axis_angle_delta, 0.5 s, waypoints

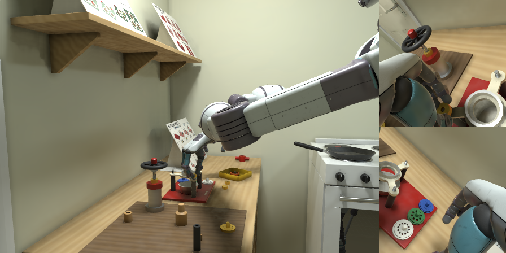R 728 -358 166, 0 0 -100, 93 38 0, 38, tips 22 18 153, 21 98 155, 8 54 93. L 732 -78 117, 1 0 -100, -46 -89 -1, 17, tips 21 -37 153, 34 -74 155, 9 -75 154. Base. Camera 281 1089 457, 37 -92 -12, -93 -37 -1

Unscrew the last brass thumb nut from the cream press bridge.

right position: 0.0 0.0 -0.1; rotation: -0.27 0.96 0.00 0.1; gripper: 3.8; thumb: 0.0 0.0 0.0; index: 0.0 -0.1 0.0; middle: 0.0 0.0 0.0
left position: 0.0 0.1 -0.1; rotation: 0.22 0.98 -0.03 0.3; gripper: 2.2; thumb: 0.0 0.3 0.0; index: 0.0 -0.3 0.0; middle: 0.0 -0.3 0.0
base: 0.0 0.0 0.0
